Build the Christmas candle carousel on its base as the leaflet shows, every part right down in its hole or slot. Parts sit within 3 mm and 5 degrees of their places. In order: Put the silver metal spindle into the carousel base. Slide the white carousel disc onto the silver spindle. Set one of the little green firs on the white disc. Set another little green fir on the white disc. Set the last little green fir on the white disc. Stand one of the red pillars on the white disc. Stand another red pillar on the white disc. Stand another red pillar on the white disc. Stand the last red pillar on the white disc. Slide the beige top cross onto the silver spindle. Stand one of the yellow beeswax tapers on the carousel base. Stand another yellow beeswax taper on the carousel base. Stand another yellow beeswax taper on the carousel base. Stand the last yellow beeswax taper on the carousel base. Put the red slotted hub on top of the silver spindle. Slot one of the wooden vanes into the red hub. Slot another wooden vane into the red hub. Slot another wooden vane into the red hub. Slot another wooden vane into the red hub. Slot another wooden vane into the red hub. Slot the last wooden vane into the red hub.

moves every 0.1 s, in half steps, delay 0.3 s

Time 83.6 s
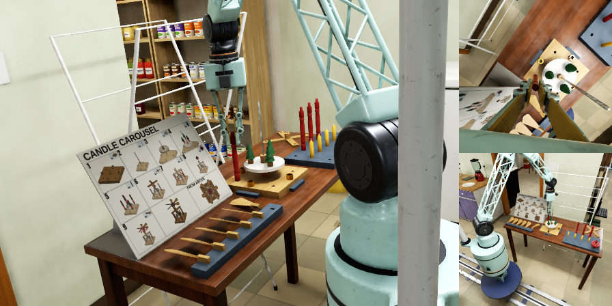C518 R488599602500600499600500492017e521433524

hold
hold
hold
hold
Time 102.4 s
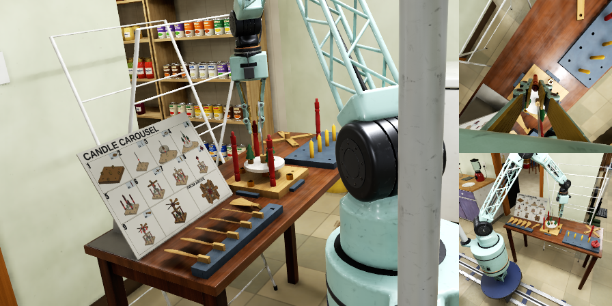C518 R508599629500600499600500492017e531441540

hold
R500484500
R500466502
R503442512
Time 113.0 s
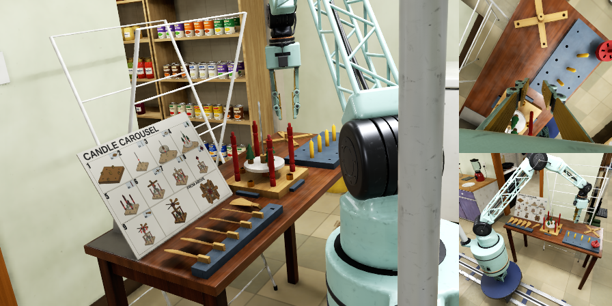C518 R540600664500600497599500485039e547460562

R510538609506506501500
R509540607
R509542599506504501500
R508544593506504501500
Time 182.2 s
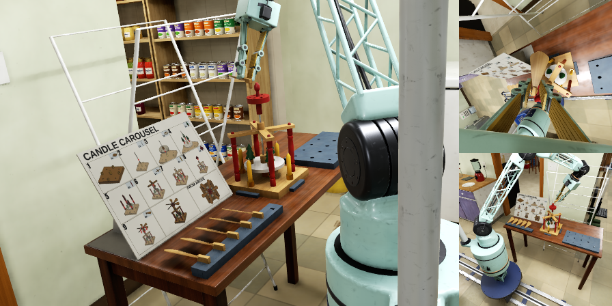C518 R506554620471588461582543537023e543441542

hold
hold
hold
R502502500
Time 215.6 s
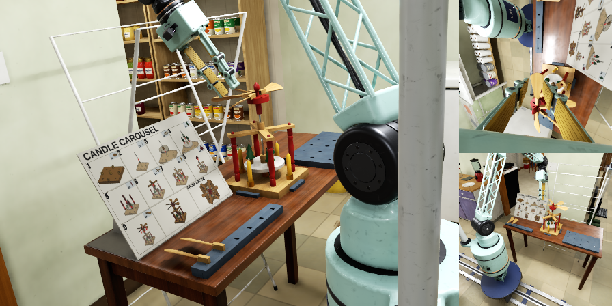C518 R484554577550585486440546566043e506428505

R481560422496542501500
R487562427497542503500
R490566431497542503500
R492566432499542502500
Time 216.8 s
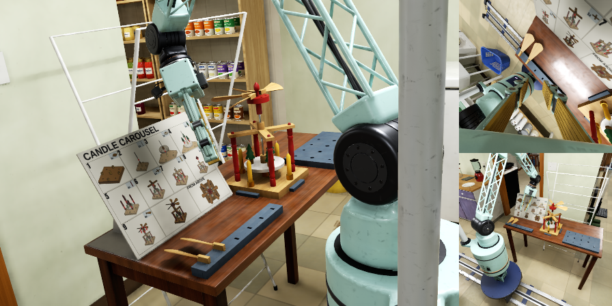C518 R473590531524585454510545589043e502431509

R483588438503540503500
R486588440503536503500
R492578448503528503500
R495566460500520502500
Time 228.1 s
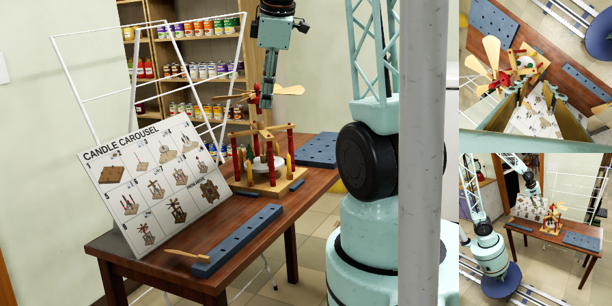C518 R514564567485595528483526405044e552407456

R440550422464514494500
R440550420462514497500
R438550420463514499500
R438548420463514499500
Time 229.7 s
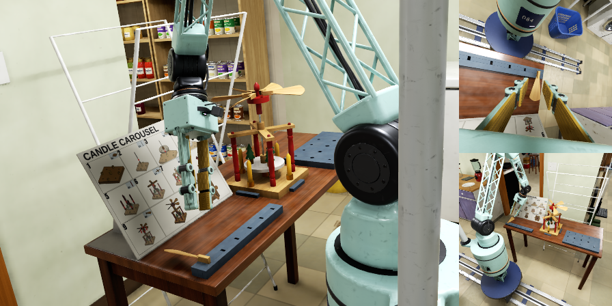C518 R462611500500587450447457427044e497431505

R490558476
R495542481
R499528486
R501512494
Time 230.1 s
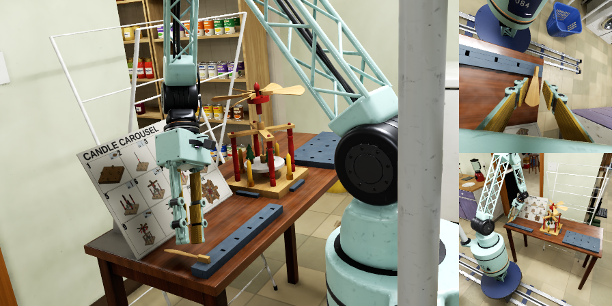C518 R457626493499586449447456428044e484441512

hold
hold
hold
hold
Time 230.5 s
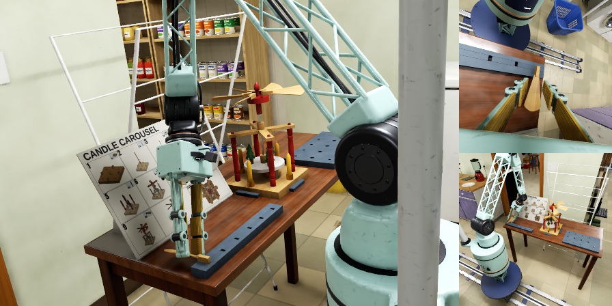C518 R457630492498586449447456428043e481443513

R502500500497500503500
R502500500495500503460
R502500500496500501460
R500500500498500500460
R500500502500500500460
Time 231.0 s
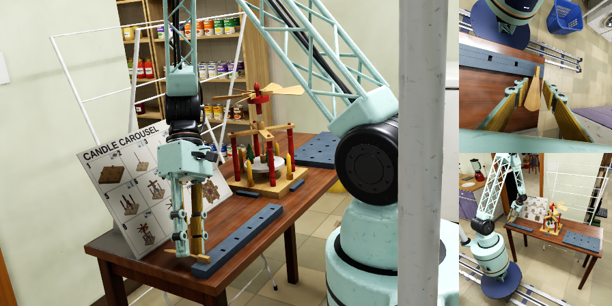C518 R457630491496585448447454428044e482444515

hold
hold
hold
hold
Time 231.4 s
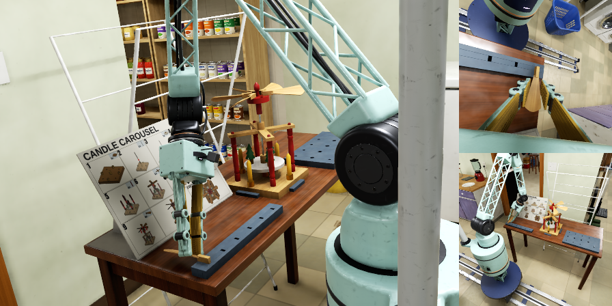C518 R458630491496585447448453429029e482444515

R500484500
R500464500500498500500
R500444502500492500500
R501432506498484500500
R505422513498474499500
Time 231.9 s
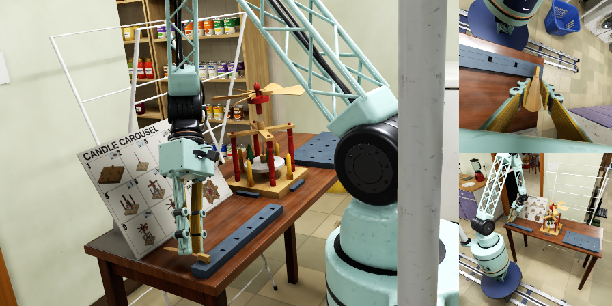C518 R458626491496585447448453429029e484441513

R511416520498466499500
R517420527498462499500
R522426532498460499500
R525434537497460497500
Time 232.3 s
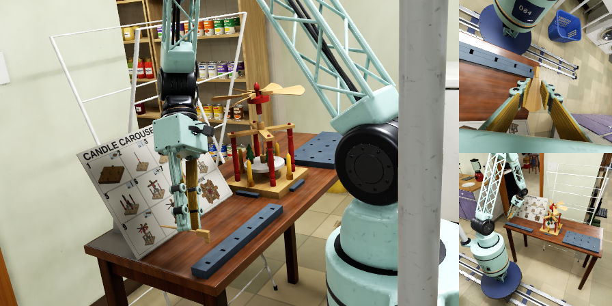C518 R458612494502585448458453422029e491434505

R530440538497460497500
R532446540497460497500
R536450539499460496500
R540456540499460496500
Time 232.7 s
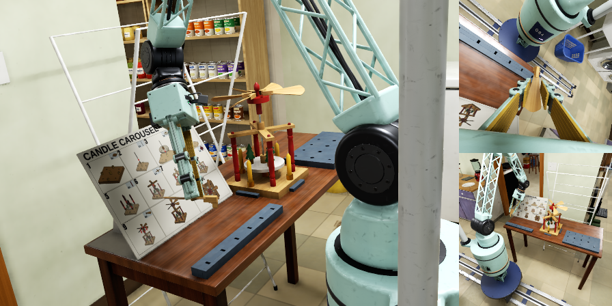C518 R463596501516585450482453413029e498427497

R542458539499460496500
R542460539499460496500
R542462539501460496500
R543466541501460496500
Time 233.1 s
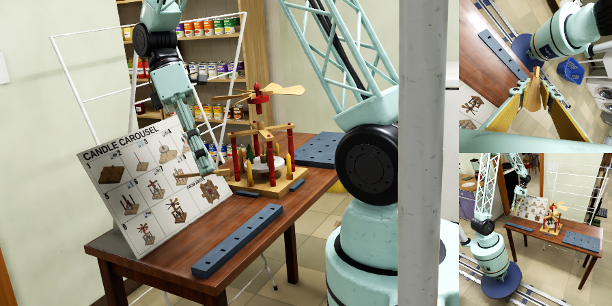C518 R472586509529585456507452412029e502424494

R543466541501460496500
R543466541501460496500
R543468541501460498500
R541468542501460498500
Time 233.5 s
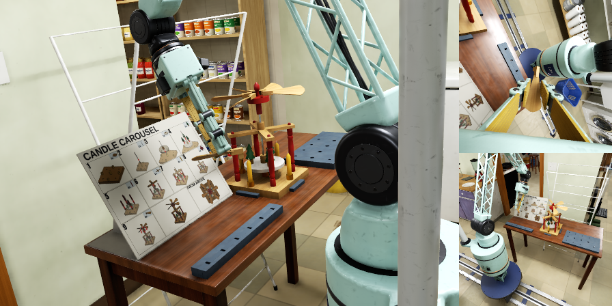C518 R482577519541585467534452419029e507421489

R541468542501460498500
R541470542501458498500
R541470544501460498500
R540468546503460497500
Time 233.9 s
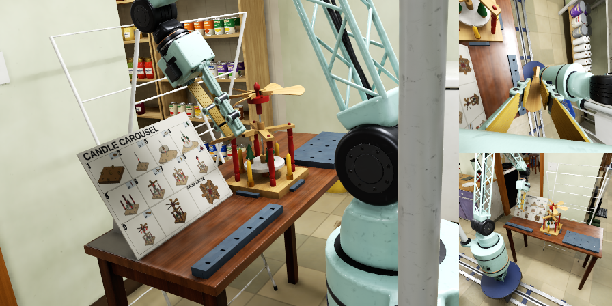C518 R490571527547585478554452430029e511419485

R538468546503460497500
R538468546503460497500
R536466549501460498500
R534466549501460498500
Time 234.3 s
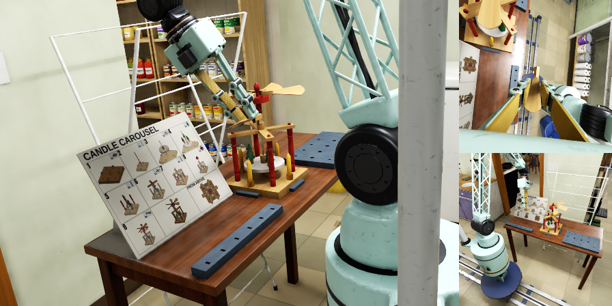C518 R499563538551586494573453451029e520415478

R533466552504460499500
R534468556504460499500
R532468558504460499500
R529468561501460498500
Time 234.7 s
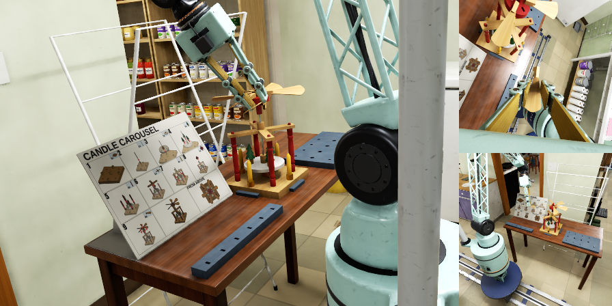C518 R507556548550586509584453474029e528412472

R527470563504462499500
R527476570504462499500
R524482574504460499500
R515494581504460499500
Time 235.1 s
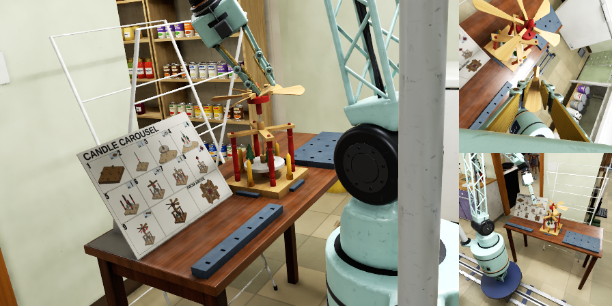C518 R513549561545586522589454499029e536409467

R509508582504460501500
R502524576506464501500
R496534563506470501500
R495536540504478501500
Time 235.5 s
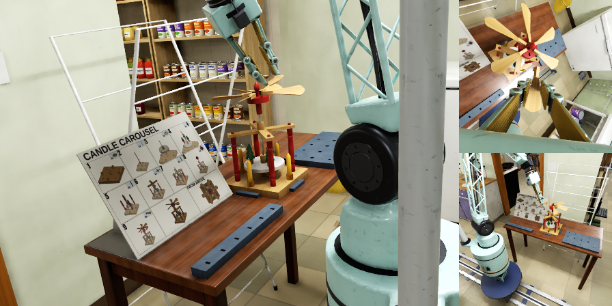C518 R517548578537587533586454524029e539409468

R496532519504486501500
R497518505
R498506500
hold
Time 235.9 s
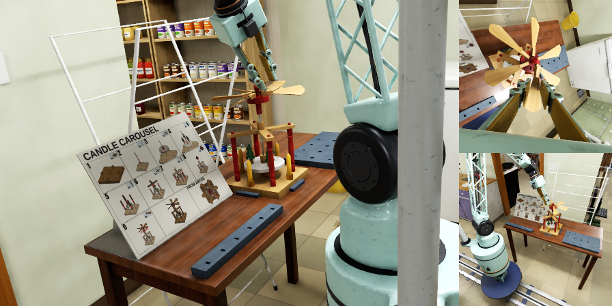C518 R517555587531586540581454536029e537410473

R500500500498500500500
hold
hold
hold
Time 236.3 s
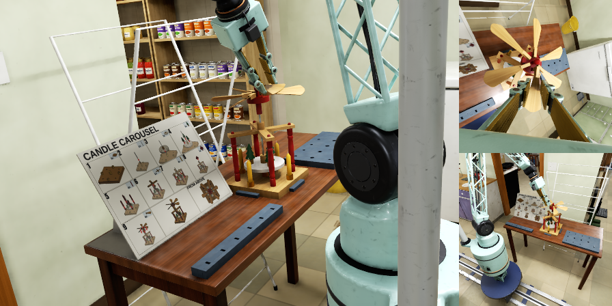C518 R517556587530586541581454537029e538410472

R500502500502498500500
R500506500504498499500
R500510500506498499500
R500512500
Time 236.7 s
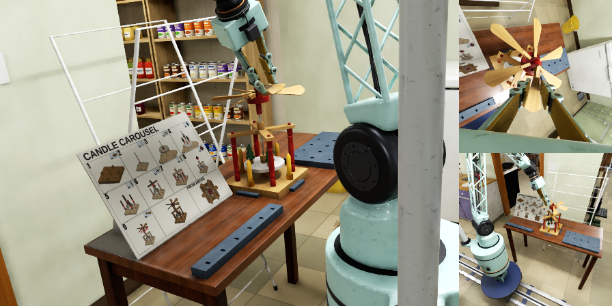C518 R517556588530586541581454537029e538410473

R500512500
R500510500
R500510500
R500512500
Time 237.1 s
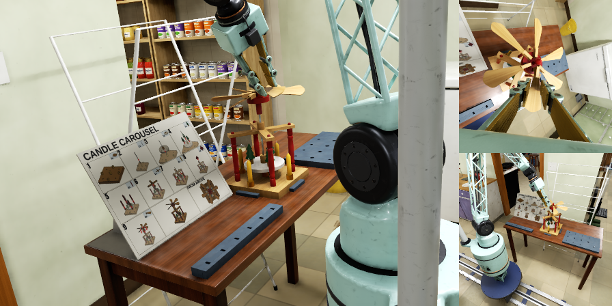C518 R517558588531585544580452536029e537410473

R500512500
R500512500
R500512500
R500510500
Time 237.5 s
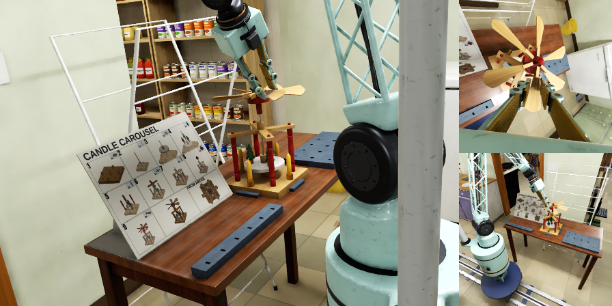C518 R517561588531585543580452536029e536411475

hold
hold
hold
R500502500500500500515
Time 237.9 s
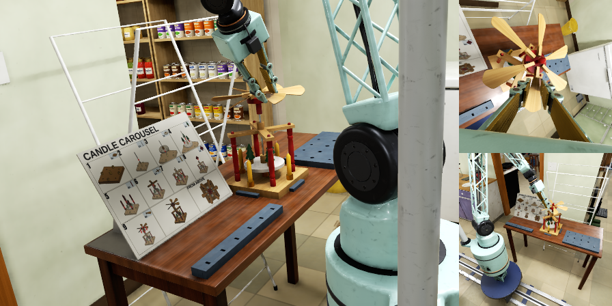C518 R517563588531585543580452536029e535411476

R500502500500500500514
hold
hold
hold
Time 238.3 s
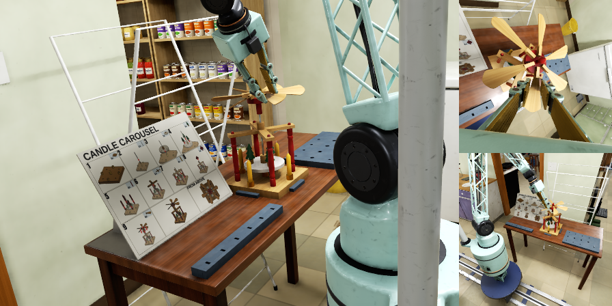C518 R517563587530585543580452536036e535411476

hold
R496484493
R490468486500500500517
R491458481
R495462487500500500540
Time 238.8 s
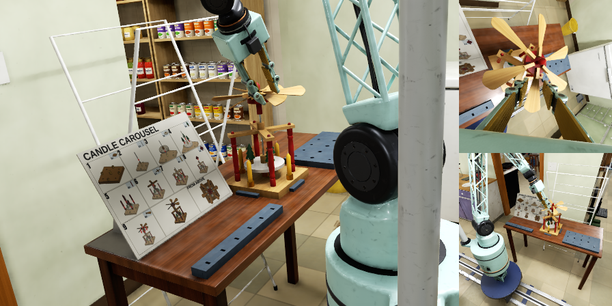C518 R517563587530585543580452537043e535411476

R499466488498500500531
R500474492498500500540
R501478494500500500527
R499478494500500500538
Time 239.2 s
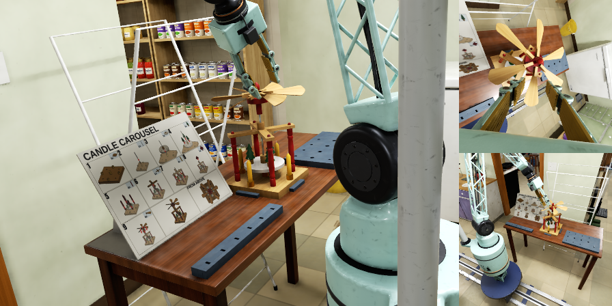C518 R515554584530585544580452536076e539409468

R495478495
R493478496500502498540
R494476493500502498527
R492476494500500500530
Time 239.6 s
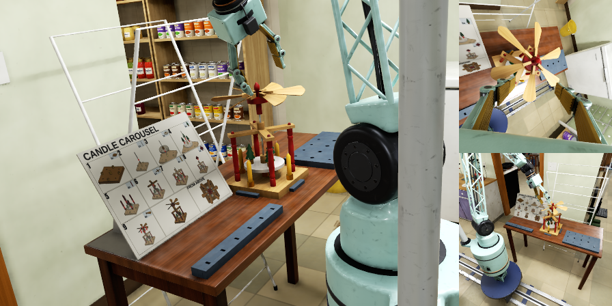C518 R515549582530585544580453537127e541408464

R490470492
R486464491
R487460491
R491466490
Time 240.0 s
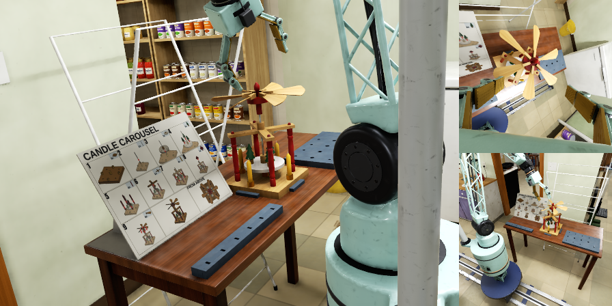C518 R514545581530585543580453536170e542408462

R495480495
hold
hold
hold
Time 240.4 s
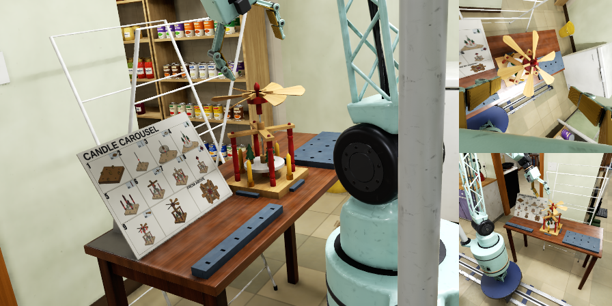C518 R511536579530585544580453537176e545407457

hold
hold
hold
hold
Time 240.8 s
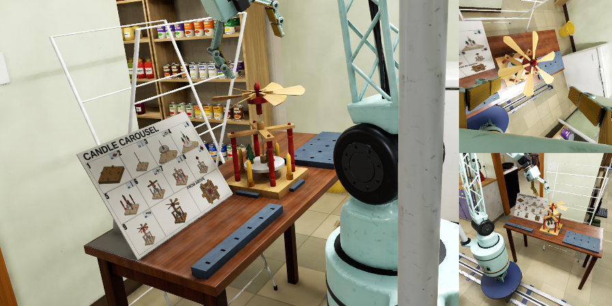C518 R511536579530585543580453537176e545407457

hold
hold
hold
hold
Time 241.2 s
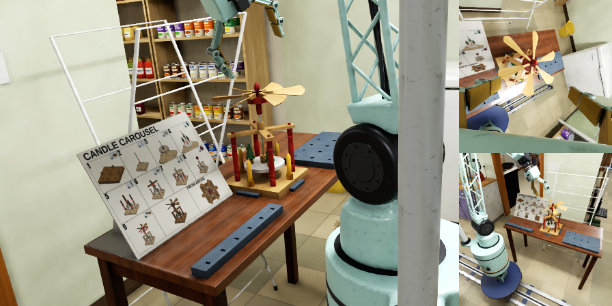C518 R511536579530585543580453537176e545407457

hold
hold
hold
hold
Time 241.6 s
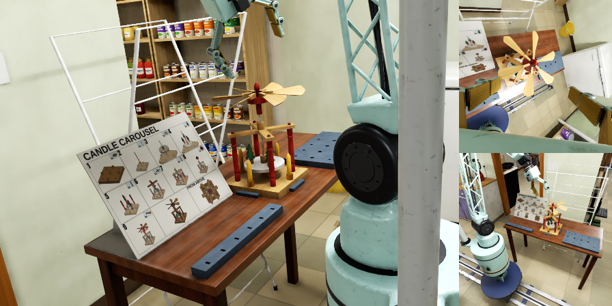C518 R511536579530585543580453537176e545407457

done
